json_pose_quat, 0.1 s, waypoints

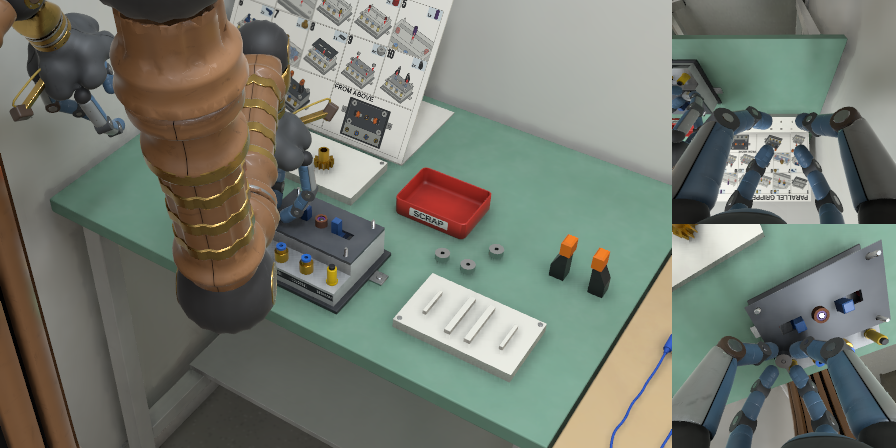R 475 72 83, 0 -1 -100, -88 -47 0, 29, tips 0 -24 178, 24 0 178, 0 25 179, -25 0 178. L 380 304 221, 46 6 -88, -72 61 -33, 50, tips 0 35 179, 35 0 179, 0 -35 179, -34 0 179. Base. Camera -348 -800 1102, 56 50 -66, 67 -74 0
{"right": {"position": [0.475, 0.072, 0.083], "rotation": [0.002, 0.858, -0.513, 0.002], "gripper": 0.029, "thumb": [0.000, -0.024, 0.178], "index": [0.024, 0.000, 0.178], "middle": [0.000, 0.025, 0.179], "ring": [-0.025, 0.000, 0.178]}, "left": {"position": [0.380, 0.304, 0.221], "rotation": [0.228, -0.434, 0.869, -0.076], "gripper": 0.050, "thumb": [0.000, 0.035, 0.179], "index": [0.035, 0.000, 0.179], "middle": [0.000, -0.035, 0.179], "ring": [-0.034, 0.000, 0.179]}, "base": [0.000, 0.000, 0.000]}

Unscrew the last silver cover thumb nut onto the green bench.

{"right": {"position": [0.475, 0.073, 0.083], "rotation": [-0.001, 0.703, -0.711, 0.002], "gripper": 0.030, "thumb": [0.000, -0.025, 0.178], "index": [0.025, 0.000, 0.179], "ring": [-0.025, 0.000, 0.179]}, "left": {"rotation": [0.227, -0.438, 0.866, -0.076], "gripper": 0.049, "thumb": [0.000, 0.034, 0.178], "index": [0.035, 0.000, 0.178], "middle": [0.000, -0.034, 0.178], "ring": [-0.034, 0.000, 0.178]}}
